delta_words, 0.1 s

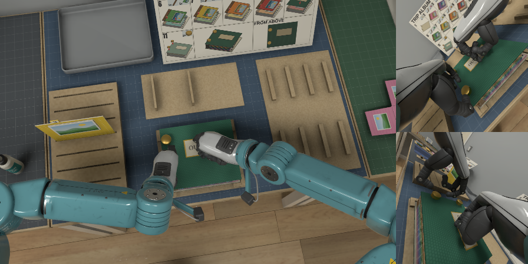R 9 926 235, -32 94 10, -80 -33 51, 0, tips 21 44 80, 19 39 120, 6 43 74. L -64 919 180, 0 100 0, -2 0 -100, 23, tips 16 -21 107, 16 -73 108, 6 -43 75. Base. Camera 979, 0 95 30, 100 0 0

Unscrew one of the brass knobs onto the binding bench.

R down 5 tipaway 0t500500501i498507503m500500500 L left 1 down 10 tipaway 0 open 1t500500500i500500500m499500500
